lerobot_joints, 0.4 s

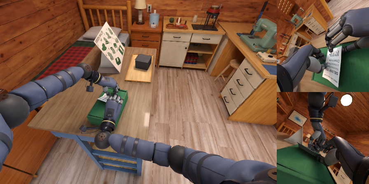R joints 28 -1 -67 78 111 85 -86, 584 17 104, 80 -24 -54, 49 -26 84, 21, tips 18 27 125, 22 63 125, 4 63 125, -12 64 122, -27 65 110. L joints 80 13 -98 47 124 -53 -69, 655 25 89, 7 0 -100, -6 100 0, 12, tips 16 -33 124, 21 -60 125, 4 -60 125, -12 -61 122, -27 -63 109. Torso joints 760. Base. Head -12 46. Camera 127 -17 633, 68 -15 -72, -22 -98 0
{"right_j1.pos": 28.1, "right_j2.pos": -1.3, "right_j3.pos": -66.8, "right_j4.pos": 78.2, "right_j5.pos": 111.3, "right_j6.pos": 85.1, "right_j7.pos": -85.7, "right_grip.pos": 21, "right_thumb_x.pos": 17.8, "right_thumb_y.pos": 27.1, "right_thumb_z.pos": 124.7, "right_index_x.pos": 21.6, "right_index_y.pos": 62.7, "right_index_z.pos": 125.5, "right_middle_x.pos": 4.0, "right_middle_y.pos": 62.8, "right_middle_z.pos": 125.4, "right_ring_x.pos": -12.4, "right_ring_y.pos": 63.6, "right_ring_z.pos": 121.6, "right_little_x.pos": -27.2, "right_little_y.pos": 65.0, "right_little_z.pos": 109.5, "left_j1.pos": 79.9, "left_j2.pos": 13.3, "left_j3.pos": -98.3, "left_j4.pos": 46.7, "left_j5.pos": 123.7, "left_j6.pos": -53.2, "left_j7.pos": -69.0, "left_grip.pos": 12, "left_thumb_x.pos": 16.0, "left_thumb_y.pos": -33.5, "left_thumb_z.pos": 123.8, "left_index_x.pos": 21.0, "left_index_y.pos": -60.0, "left_index_z.pos": 125.4, "left_middle_x.pos": 4.1, "left_middle_y.pos": -60.4, "left_middle_z.pos": 125.3, "left_ring_x.pos": -12.3, "left_ring_y.pos": -60.7, "left_ring_z.pos": 121.9, "left_little_x.pos": -27.2, "left_little_y.pos": -62.8, "left_little_z.pos": 109.1, "t1.pos": 760.1, "forward.pos": 0.0, "left.pos": 0.0, "turn_left.pos": 0.0, "pan.pos": -12.5, "tilt.pos": 46.0}

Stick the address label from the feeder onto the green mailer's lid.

{"right_j1.pos": 26.5, "right_j2.pos": -1.3, "right_j3.pos": -68.9, "right_j4.pos": 81.2, "right_j5.pos": 110.5, "right_j6.pos": 88.2, "right_j7.pos": -87.3, "right_grip.pos": 19, "right_thumb_x.pos": 13.2, "right_thumb_y.pos": 29.7, "right_thumb_z.pos": 124.3, "right_index_x.pos": 21.5, "right_index_y.pos": 63.0, "right_index_z.pos": 125.6, "right_middle_x.pos": 4.0, "right_middle_y.pos": 62.9, "right_middle_z.pos": 125.3, "right_ring_x.pos": -12.4, "right_ring_y.pos": 63.0, "right_ring_z.pos": 121.6, "right_little_x.pos": -27.1, "right_little_y.pos": 65.5, "right_little_z.pos": 109.5, "left_j1.pos": 78.8, "left_j2.pos": 12.7, "left_j3.pos": -97.9, "left_j4.pos": 44.7, "left_j5.pos": 124.1, "left_j6.pos": -53.5, "left_j7.pos": -70.7, "left_grip.pos": 15, "left_thumb_x.pos": 14.3, "left_thumb_y.pos": -31.6, "left_thumb_z.pos": 124.9, "left_index_x.pos": 20.9, "left_index_y.pos": -60.2, "left_index_z.pos": 125.5, "left_middle_x.pos": 4.1, "left_middle_y.pos": -60.5, "left_middle_z.pos": 125.4, "left_ring_x.pos": -12.3, "left_ring_y.pos": -60.7, "left_ring_z.pos": 121.9, "left_little_x.pos": -27.3, "left_little_y.pos": -62.7, "left_little_z.pos": 109.1, "t1.pos": 759.2, "forward.pos": 0.0, "left.pos": 0.0, "turn_left.pos": 0.0, "pan.pos": -12.5, "tilt.pos": 46.0}
